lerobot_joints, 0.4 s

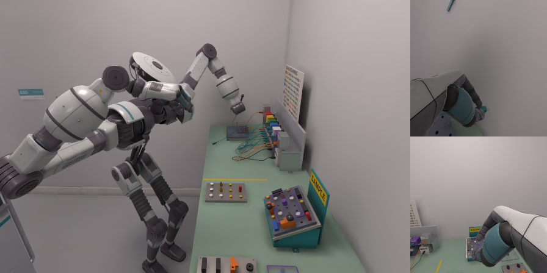R joints 113 80 -34 133 105 -66 61, 496 -204 523, 11 62 -78, 96 15 25, 9, tips 21 37 153, 23 79 155, 9 54 92. L joints 45 129 -69 125 54 -86 -126, 162 874 191, 8 92 -39, 99 -4 9, 0, tips 21 -43 153, 24 -71 155, 9 -56 78. Torso joints 391. Base. Camera 1070 -854 786, -55 74 -40, 81 58 -4
{"right_j1.pos": 113.0, "right_j2.pos": 80.1, "right_j3.pos": -33.9, "right_j4.pos": 133.0, "right_j5.pos": 105.1, "right_j6.pos": -65.8, "right_j7.pos": 60.8, "right_grip.pos": 8, "right_thumb_x.pos": 21.1, "right_thumb_y.pos": 36.9, "right_thumb_z.pos": 153.0, "right_index_x.pos": 23.2, "right_index_y.pos": 78.8, "right_index_z.pos": 155.0, "right_middle_x.pos": 8.9, "right_middle_y.pos": 54.4, "right_middle_z.pos": 92.4, "left_j1.pos": 44.6, "left_j2.pos": 128.9, "left_j3.pos": -69.1, "left_j4.pos": 124.8, "left_j5.pos": 53.5, "left_j6.pos": -86.3, "left_j7.pos": -126.4, "left_grip.pos": 0, "left_thumb_x.pos": 21.4, "left_thumb_y.pos": -43.2, "left_thumb_z.pos": 153.1, "left_index_x.pos": 24.2, "left_index_y.pos": -70.9, "left_index_z.pos": 155.4, "left_middle_x.pos": 8.7, "left_middle_y.pos": -55.8, "left_middle_z.pos": 78.2, "t1.pos": 391.0, "forward.pos": 0.0, "left.pos": 0.0, "turn_left.pos": 0.0}

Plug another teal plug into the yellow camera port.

{"right_j1.pos": 112.8, "right_j2.pos": 80.3, "right_j3.pos": -34.0, "right_j4.pos": 133.0, "right_j5.pos": 105.1, "right_j6.pos": -65.6, "right_j7.pos": 60.8, "right_grip.pos": 8, "right_thumb_x.pos": 21.2, "right_thumb_y.pos": 36.4, "right_thumb_z.pos": 153.2, "right_index_x.pos": 23.2, "right_index_y.pos": 79.4, "right_index_z.pos": 154.8, "right_middle_x.pos": 8.8, "right_middle_y.pos": 54.0, "right_middle_z.pos": 92.2, "left_j1.pos": 44.7, "left_j2.pos": 134.2, "left_j3.pos": -69.5, "left_j4.pos": 132.7, "left_j5.pos": 42.7, "left_j6.pos": -77.8, "left_j7.pos": -132.6, "left_grip.pos": 0, "left_thumb_x.pos": 24.3, "left_thumb_y.pos": -58.0, "left_thumb_z.pos": 148.1, "left_index_x.pos": 26.7, "left_index_y.pos": -57.1, "left_index_z.pos": 150.7, "left_middle_x.pos": 8.7, "left_middle_y.pos": -55.8, "left_middle_z.pos": 78.1, "t1.pos": 391.6, "forward.pos": 0.0, "left.pos": 0.0, "turn_left.pos": 0.0}
